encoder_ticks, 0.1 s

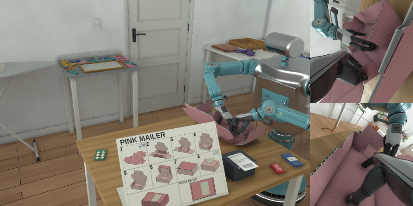R joints 105 24 -99 84 110 -47 -34, 566 -5 15, 1 2 -100, 10 99 2, 96, tips 15 -9 122, 21 106 124, 6 108 125. L joints 83 44 -64 104 68 -53 -43, 634 124 68, 61 4 -79, -5 100 0, 0, tips 15 -38 124, 22 -50 126, 4 -50 124. Torso joints 148. Base. Camera 1643 997 801, -47 -78 -41, -86 51 1
3248,2325,923,3009,3300,1518,1665,96,15,-9,122,21,106,124,6,108,125,2989,2544,1320,3234,2825,1450,1558,0,15,-38,124,22,-50,126,4,-50,124,148,0,0,2048

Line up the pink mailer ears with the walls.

3243,2320,914,2999,3294,1517,1668,96,16,-8,123,21,106,124,2,104,126,2975,2559,1319,3277,2804,1452,1593,0,18,-65,112,19,-31,116,4,-43,121,148,0,0,2048
